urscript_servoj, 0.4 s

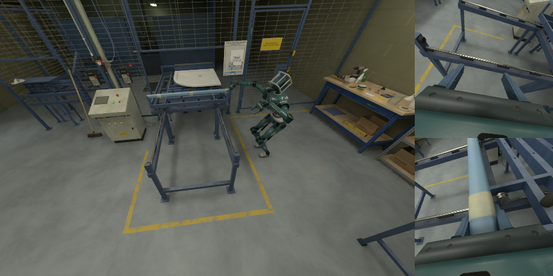R joints 116 78 -118 66 -66 37 -22, 584 -616 991, 82 0 -57, 0 -100 0, 44. L joints 109 72 -80 136 -115 80 65, 455 259 1084, 82 -1 -57, 0 -100 2, 85. Torso joints 302. Base. Camera 1172 1683 2012, -7 -74 -67, -99 12 -3
servoj([2.0289, 1.3660, -2.0534, 1.1532, -1.1550, 0.6530, -0.3888]) # right
rq_move(153) # right
servoj([1.9085, 1.2575, -1.4014, 2.3653, -2.0077, 1.3994, 1.1391]) # left
rq_move(57) # left
set_torso([0.302])
set_base([0.000, 0.000, 0.0000])

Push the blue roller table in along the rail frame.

servoj([1.9881, 1.3461, -2.0215, 1.0531, -1.0444, 0.6799, -0.4931]) # right
rq_move(176) # right
servoj([1.9096, 1.2526, -1.4015, 2.3658, -2.0088, 1.4032, 1.1424]) # left
set_base([0.000, 0.000, -0.0004])
